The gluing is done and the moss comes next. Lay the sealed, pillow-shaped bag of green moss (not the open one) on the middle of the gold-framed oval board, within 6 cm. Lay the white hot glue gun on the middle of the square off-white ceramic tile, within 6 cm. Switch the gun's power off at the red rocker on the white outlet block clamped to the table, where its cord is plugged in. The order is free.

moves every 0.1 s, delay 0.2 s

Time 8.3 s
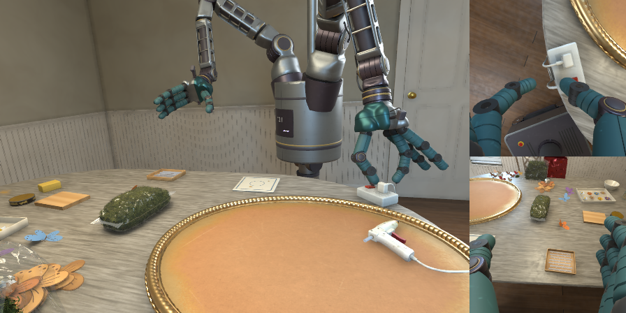C514 R445526570473541413404494527202t500381732i537616735m500616735r463616735e475386685 L617581467502596471400500492045t500538732i537336706m500465735r463336706e583392498

L495458487
L489465474501498500500
L484477462500497500500
L481489454500497500500
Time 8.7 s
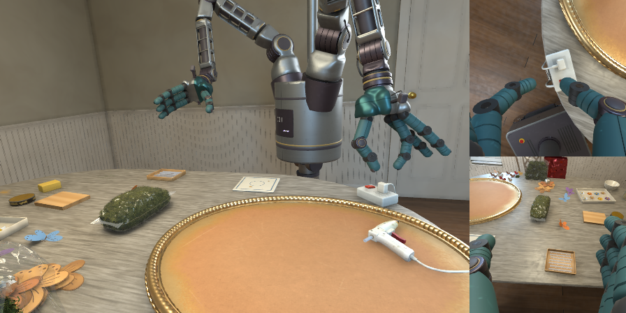C514 R445526570473541413404494527202t500381732i537616735m500616735r463616735e475386685 L615567464503596470400500492045t500538732i537336706m500465735r463336706e590377508

L480497452499497500500
L480500452499496501500
L480500453498496501500
L480500453498496501500
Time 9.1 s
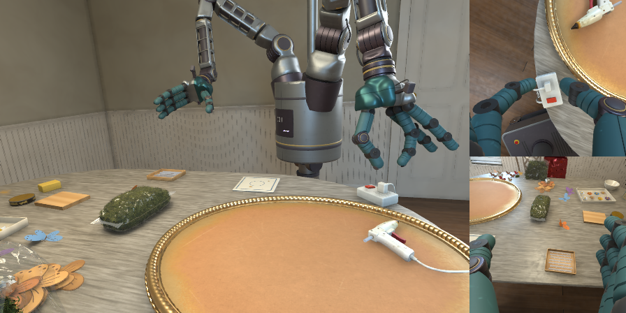C514 R445526570473541413404494527202t500381732i537616735m500616735r463616735e475386685 L608562445505596472401501487045t500538732i537336706m500465735r463336706e597374509

L479501454497496501500
L480501453497497501500
L480502453497497501500
L480504453497497501500e501527479
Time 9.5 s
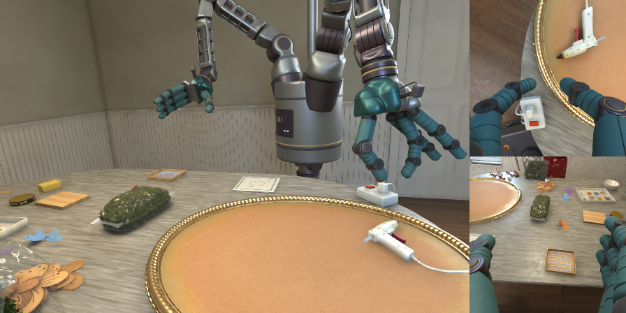C514 R445526570473541413404494527202t500381732i537616735m500616735r463616735e475386685 L600562424507596472402501479045t500538732i537336706m500465735r463336706e600382502

L480507454497497501500e501530478
L481511456497497501500
L482515458497498501500
L484519464497499501500e495537480
